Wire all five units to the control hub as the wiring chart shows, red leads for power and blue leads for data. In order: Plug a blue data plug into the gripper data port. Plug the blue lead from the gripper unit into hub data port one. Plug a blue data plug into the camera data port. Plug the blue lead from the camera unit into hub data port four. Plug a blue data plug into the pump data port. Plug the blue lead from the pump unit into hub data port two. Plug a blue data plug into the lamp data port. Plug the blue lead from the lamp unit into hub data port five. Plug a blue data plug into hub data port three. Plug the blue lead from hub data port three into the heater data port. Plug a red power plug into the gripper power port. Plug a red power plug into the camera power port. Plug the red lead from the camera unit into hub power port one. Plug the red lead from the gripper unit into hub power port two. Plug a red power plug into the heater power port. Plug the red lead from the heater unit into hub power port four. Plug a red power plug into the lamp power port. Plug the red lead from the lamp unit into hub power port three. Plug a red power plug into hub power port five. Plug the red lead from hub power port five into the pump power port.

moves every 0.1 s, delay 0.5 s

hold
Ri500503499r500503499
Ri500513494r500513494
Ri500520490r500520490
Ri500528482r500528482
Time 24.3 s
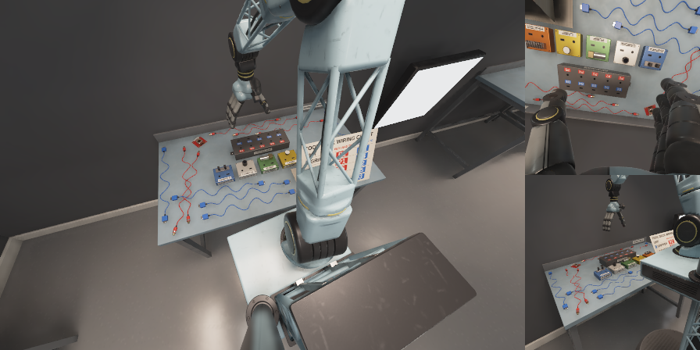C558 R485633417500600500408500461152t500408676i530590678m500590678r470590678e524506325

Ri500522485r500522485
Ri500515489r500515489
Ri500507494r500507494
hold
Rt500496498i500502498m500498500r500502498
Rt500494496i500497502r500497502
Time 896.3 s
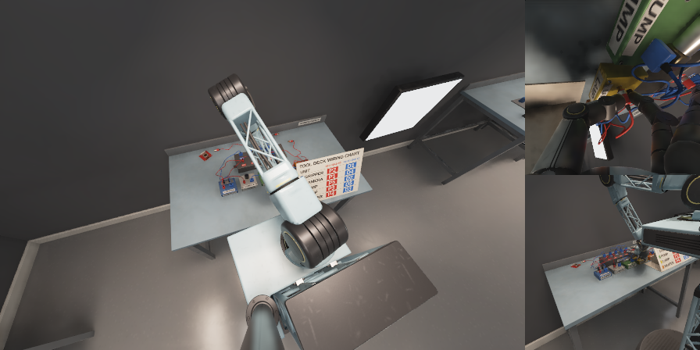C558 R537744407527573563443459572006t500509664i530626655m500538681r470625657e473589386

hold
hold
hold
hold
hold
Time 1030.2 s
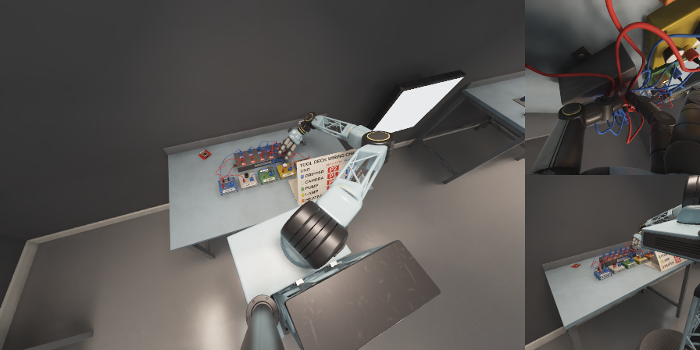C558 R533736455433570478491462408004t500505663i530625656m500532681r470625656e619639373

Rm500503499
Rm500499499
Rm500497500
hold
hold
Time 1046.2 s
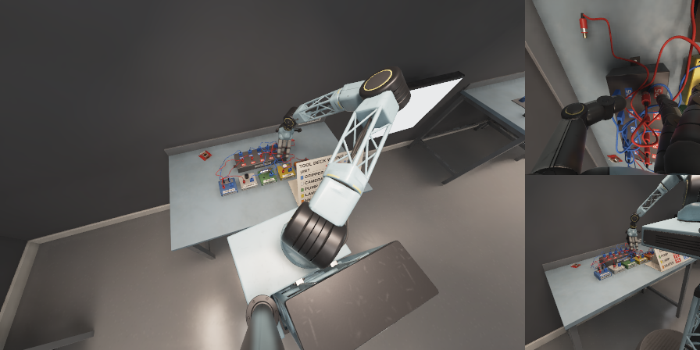C558 R533727465486596526504527404057t500510661i530626655m500590678r470627655e598583382

R500504500
R500504500
R500504501
R500504501
R500505500
R500504499
R500503499
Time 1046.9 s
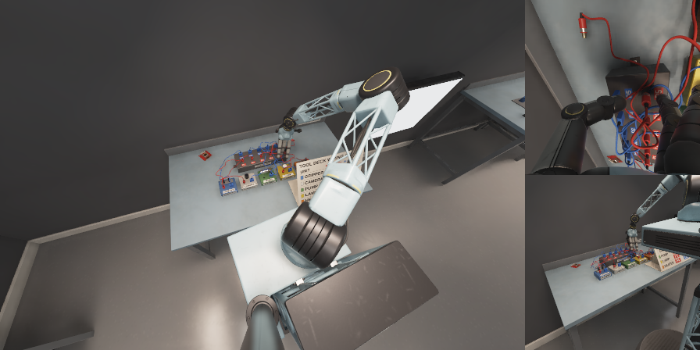C558 R533728465486596526504527404057t500510661i530626655m500590678r470627655e598584382

R500502500
R500502501
R499502500
hold
R500501500
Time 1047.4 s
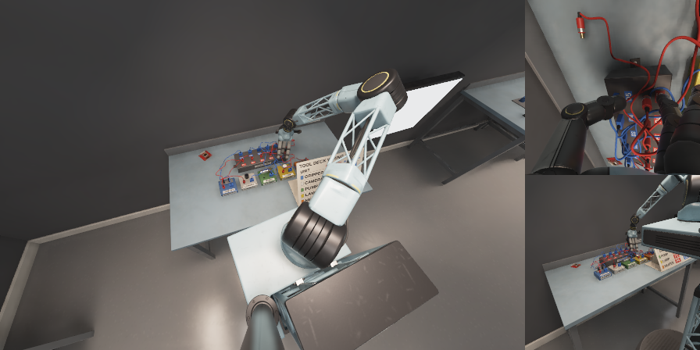C558 R533730465486596526504527404057t500510661i530626655m500590678r470627655e598585383

R500501500
hold
hold
R500500500
hold
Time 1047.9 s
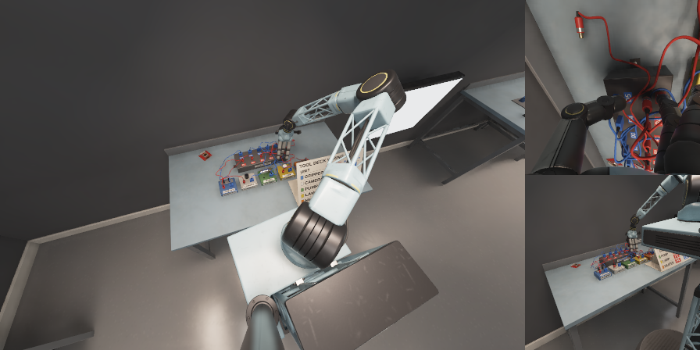C558 R532731466486596526504527404057t500510661i530626655m500590678r470627655e597586384

hold
R500500499501499501500
R499500497501498501500
R499500496501497500500
R498500496501496500500m500501500
R498500495500494500500
R498500495500493500500m500501499
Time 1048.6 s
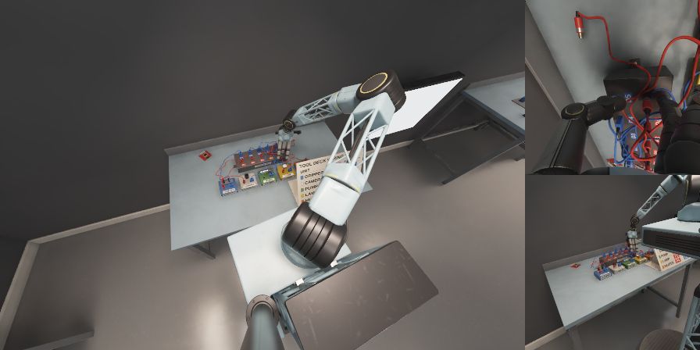C558 R533732466486596526504527404057t500510661i530626655m500590678r470627655e597586384

R497500495501493500500
R496500495501493500500
R497500495500493500500m500500501
R498500495500494500500m500500501
R497500496500494500500
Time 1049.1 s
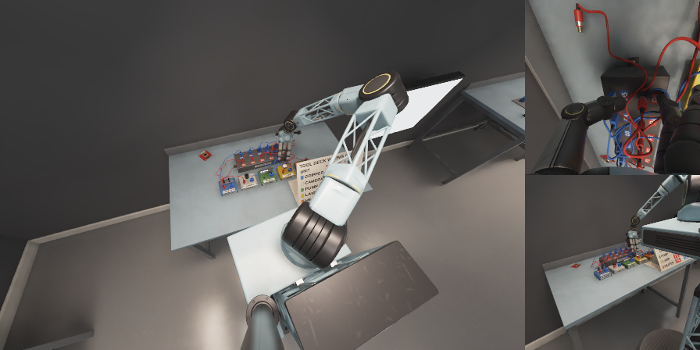C558 R532732463484595525511527404058t500510661i530626655m500591678r470627655e599587383

R496500495500493501500m500499500
R496501495500493501500
R497501495500493500500
R496501496500493500500
R496501497500493500500
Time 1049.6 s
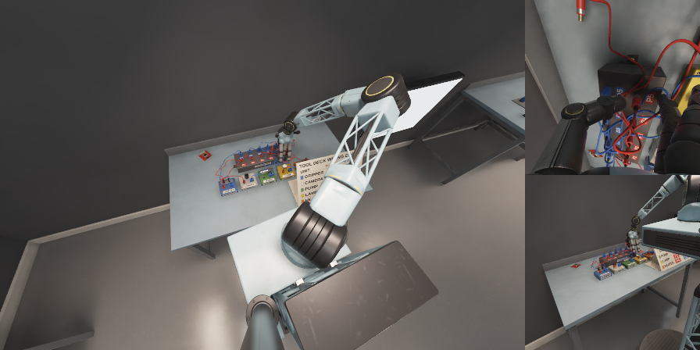C558 R530732461481595524523528407057t500510661i530626655m500591678r470627655e601588381

R498501497500494500500
R498501497500496500500
hold
R499500499501499500500
hold
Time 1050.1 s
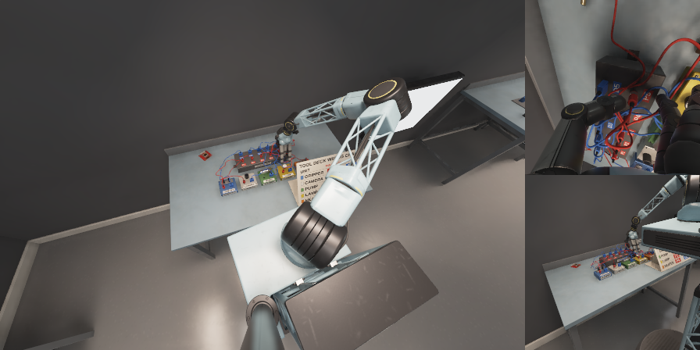C558 R528732458477595521535528411056t500510661i530626655m500589678r470627655e605591380

hold
hold
hold
R500500499
hold
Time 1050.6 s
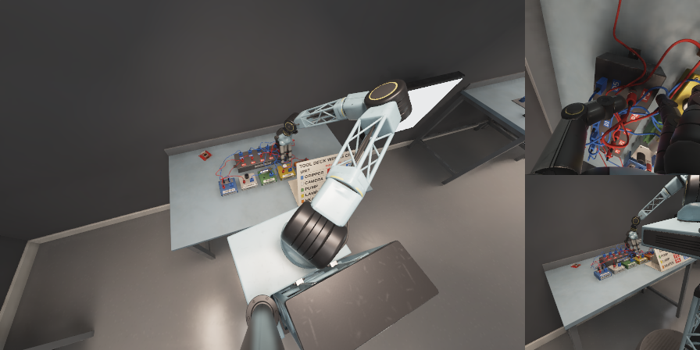C558 R527732458476595521540529413056t500510661i530626655m500590678r470627655e605592380

R500501498
hold
R500501498
hold
R500501499
hold
R500501500t500501500
R500501500t500501499
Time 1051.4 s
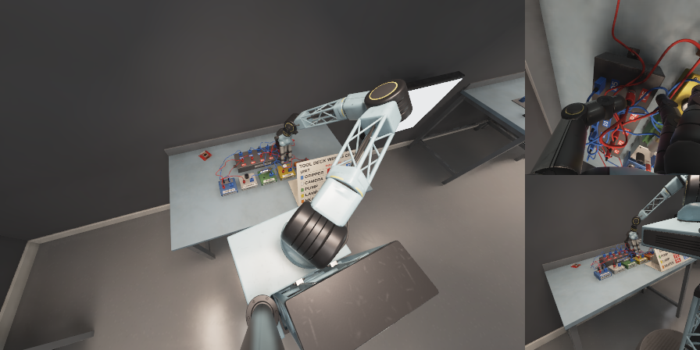C558 R527733457476595521540529413056t500510661i530626655m500590678r470627655e605592380

R500502500t500502499
Rt500502498
Rt500502498
R500502499t500501498
hold
R500501500
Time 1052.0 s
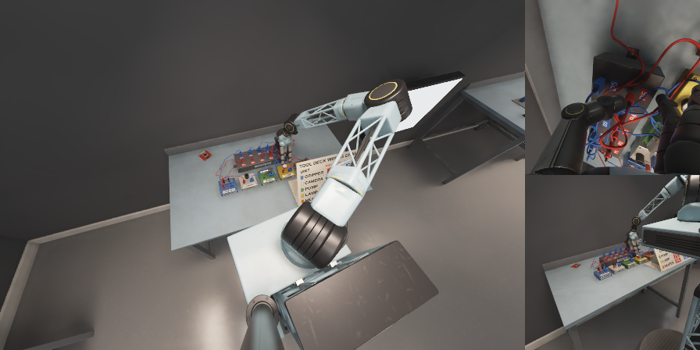C558 R527733457476595521540529413056t500511661i530626655m500590678r470627655e605592380

Rt500500499
hold
Rt500500499
Rt500501498
hold
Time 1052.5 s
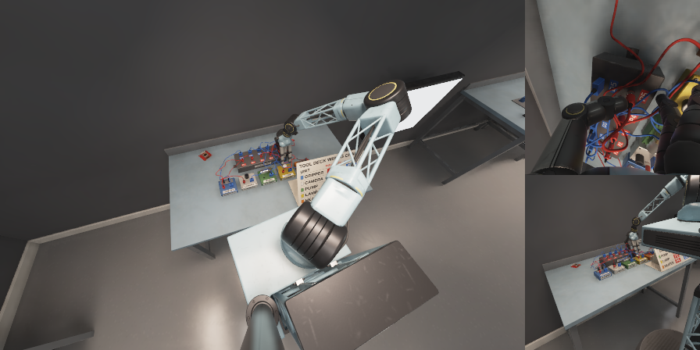C558 R527734457476595521540529413054t500512658i530626655m500590678r470627655e605592380

Rt500502497
R500501500t500502497
Rt500502498
R499501501t500502499
hold
R499501501t500502500
Rt500501500m500501500
R500501500
Rt500499499
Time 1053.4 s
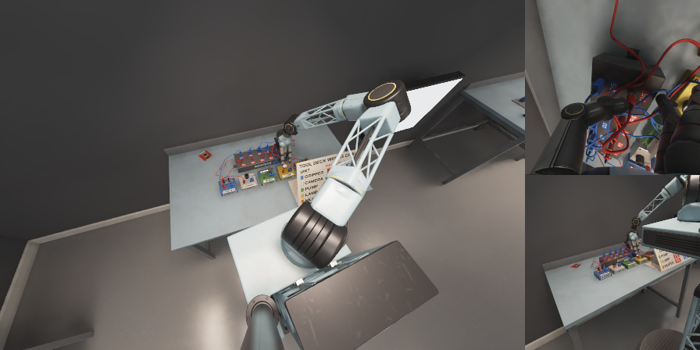C558 R527734457476595521540529413053t500513655i530626655m500590678r470627655e605593380

Rt500498499
Rt500498498
Rt500498497
Rt500499497
Rt500500502
Rt500500504
Rt500500505
